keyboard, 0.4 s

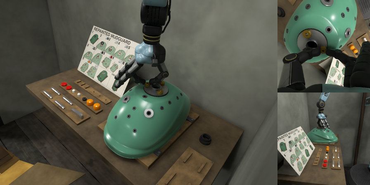R 62 414 667, 0 100 0, -100 0 -7, 13, tips 0 -21 158, 30 120 162, 0 16 159, -30 120 161. Base. Camera 626, 4 57 82, 100 -7 0

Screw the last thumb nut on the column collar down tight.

> d1 w1 e45 x13 ring 0 -3 3
